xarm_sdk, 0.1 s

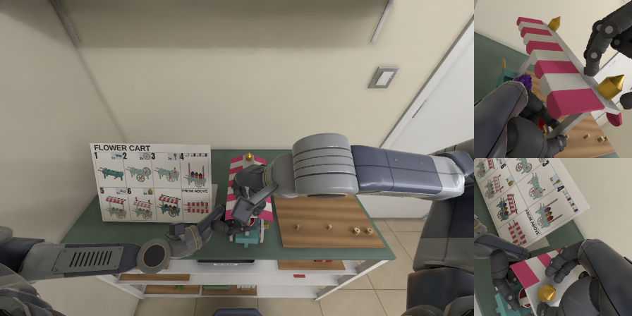R 347 -29 256, 0 -1 -100, 82 57 0, 35, tips 15 22 124, 24 72 125, 6 71 125, -10 40 66, -22 39 60. L 346 -27 155, -8 -96 -26, -100 8 0, 0, tips 16 -35 124, 17 -55 126, 7 -45 63, -10 -43 56, -22 -42 51. Base. Head 0 41. Camera 117 0 607, 75 0 -66, 0 -100 0
right.set_servo_cartesian([346.6, -28.5, 256.2, -179.8, 0.3, 125.0])
right.set_gripper_position(307)
right.move_thumb(14.7, 22.0, 124.0)
right.move_index(24.0, 72.0, 124.9)
right.move_middle(5.8, 71.4, 125.4)
right.move_ring(-10.3, 40.4, 66.4)
right.move_little(-21.5, 39.0, 59.5)
left.set_servo_cartesian([346.2, -26.5, 155.0, -179.7, -74.9, -94.9])
left.set_gripper_position(2)
left.move_thumb(16.0, -34.8, 124.2)
left.move_index(17.2, -55.1, 126.0)
left.move_middle(6.6, -44.9, 62.5)
left.move_ring(-10.1, -43.4, 55.6)
left.move_little(-21.9, -42.2, 51.2)
base.move(0.0, 0.0, 0.0)
head.move(0.0, 41.3)

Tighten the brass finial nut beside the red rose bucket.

right.set_servo_cartesian([346.7, -28.5, 255.8, -179.7, 0.3, 141.0])
right.move_thumb(14.9, 21.1, 124.6)
right.move_index(23.9, 72.1, 124.9)
right.move_ring(-10.4, 40.4, 66.5)
right.move_little(-21.5, 38.7, 59.6)
left.set_servo_cartesian([346.2, -26.5, 155.0, -179.7, -75.0, -94.9])
left.set_gripper_position(0)
left.move_thumb(17.2, -51.9, 118.2)
left.move_index(19.2, -37.8, 118.7)
left.move_middle(6.6, -44.9, 62.4)
left.move_ring(-10.3, -43.7, 55.4)
left.move_little(-21.3, -41.7, 51.5)
base.move(0.0, 0.1, 0.0)
